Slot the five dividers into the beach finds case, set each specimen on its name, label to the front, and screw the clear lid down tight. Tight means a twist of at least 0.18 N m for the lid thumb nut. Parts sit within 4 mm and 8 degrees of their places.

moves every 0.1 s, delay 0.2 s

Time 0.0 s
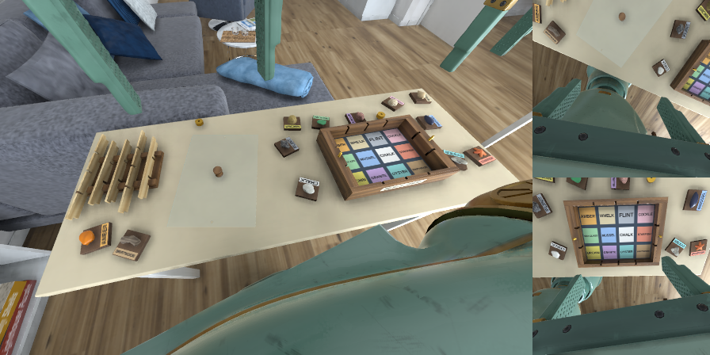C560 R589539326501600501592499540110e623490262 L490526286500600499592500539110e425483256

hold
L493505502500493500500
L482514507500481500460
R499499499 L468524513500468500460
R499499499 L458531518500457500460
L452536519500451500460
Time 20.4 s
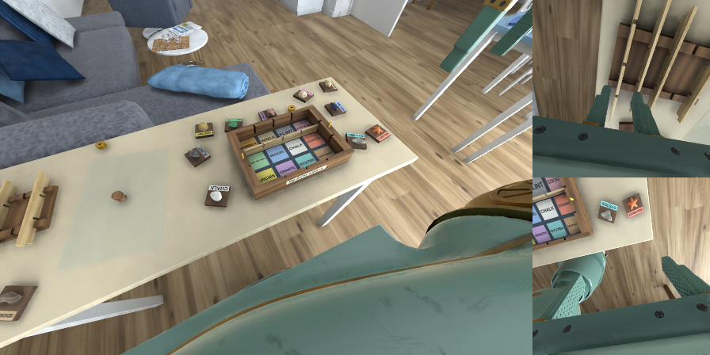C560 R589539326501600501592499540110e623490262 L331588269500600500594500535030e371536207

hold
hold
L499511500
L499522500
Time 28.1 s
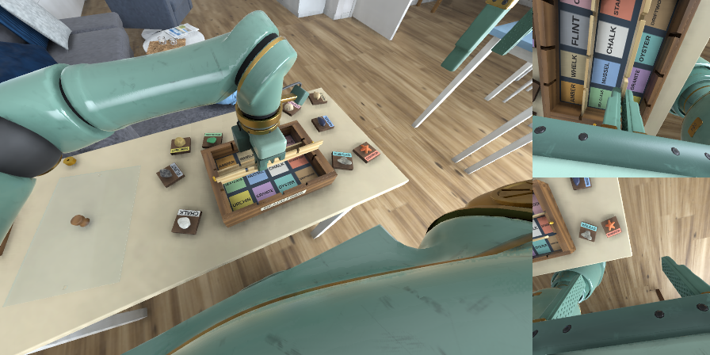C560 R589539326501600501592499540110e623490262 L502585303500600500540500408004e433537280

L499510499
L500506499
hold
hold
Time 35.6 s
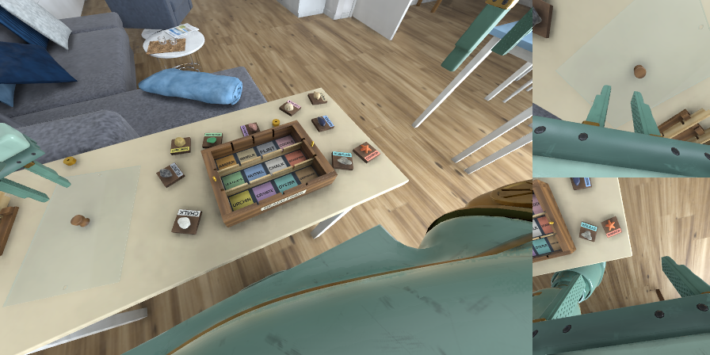C560 R589539326501600501592499540110e623490262 L390582288501600500432501426030e372527215

L432504488500519501500
L434507489500519501500
L444513491500516501500
L457517492500513501500
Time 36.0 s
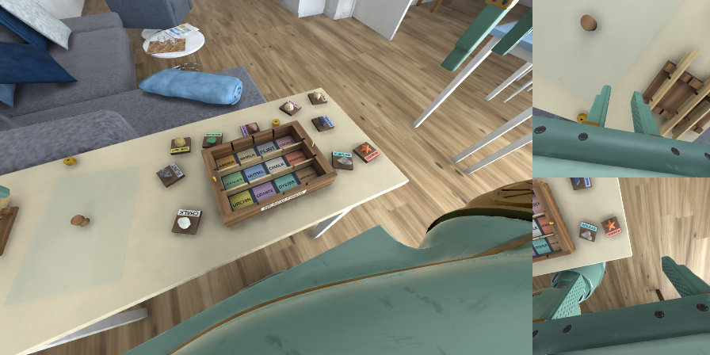C560 R589539326501600501592499540110e623490262 L362583284501600500415501448030e372528211

L473520495499510501500
L485520497499507502500
L493513499500504502500
hold
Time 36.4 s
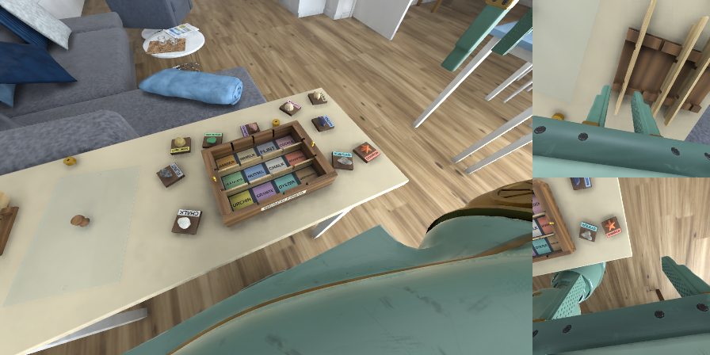C560 R589539326501600501592499540110e623490262 L346591281501600500407501464030e372530214

hold
L500500499500500500500
hold
hold
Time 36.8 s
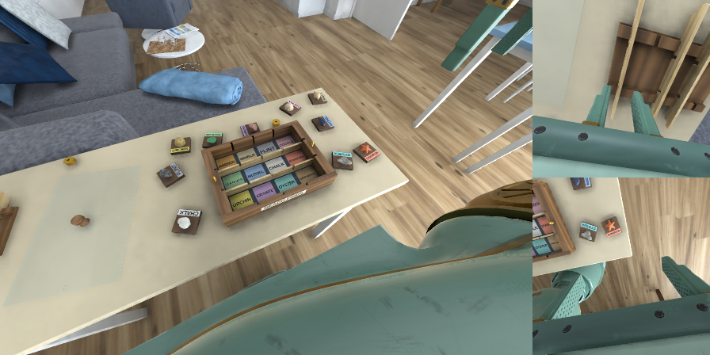C560 R589539326501600501592499540110e623490262 L345593281500600500406500466030e372531213

L505506489501500500500
L509513479
L508517481
L504518489501500500500
L502516496
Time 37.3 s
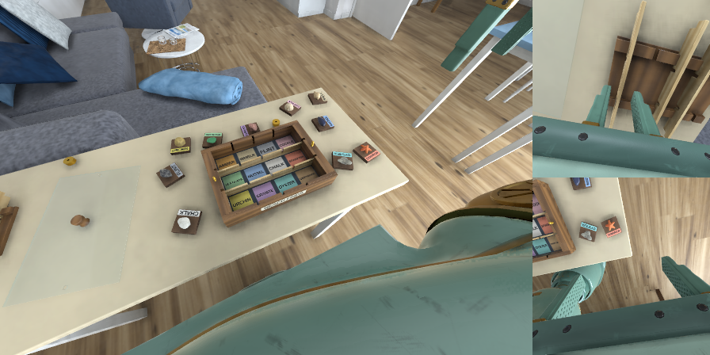C560 R589539326501600501592499540110e623490262 L347598275500600501406500466030e371533207

L501513499
hold
L500502499
hold
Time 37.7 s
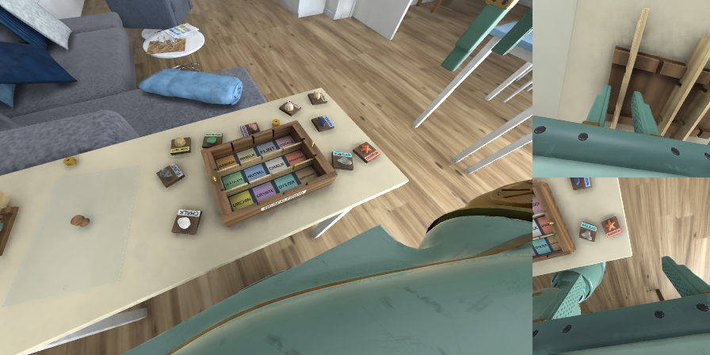C560 R589539326501600501592499540110e623490262 L348603274500600501406500466030e371535205

hold
L500499500500500500470
hold
hold
hold
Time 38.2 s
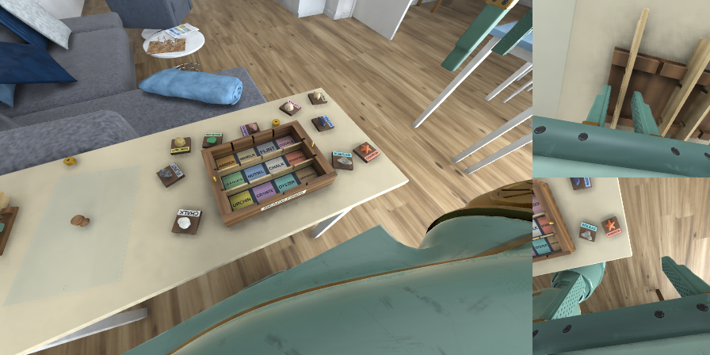C560 R589539326501600501592499540110e623490262 L348603274500600501406500466011e371535205

hold
L501495500
L501489500
L500481500
L500477499
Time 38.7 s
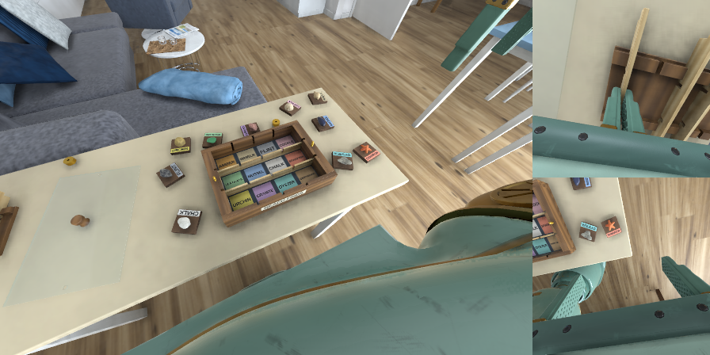C560 R589539326501600501592499540110e623490262 L348602274500600501406500466004e371534205

L500483499
hold
L500499500
hold
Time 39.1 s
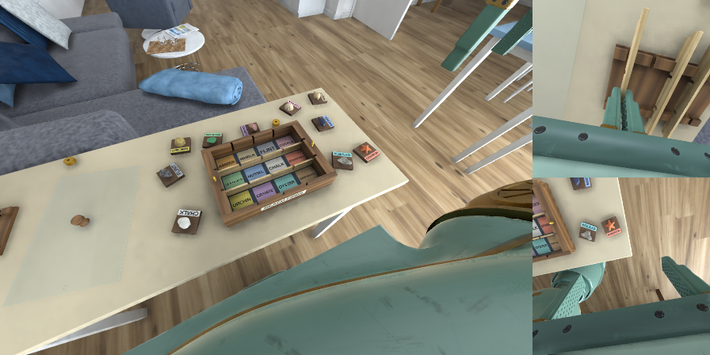C560 R589539326501600501592499540110e623490262 L348595274500600502406500466004e371532204

L500498500
L500492500
L502485500500501499500e500493501
L509479502500508499500e501490498
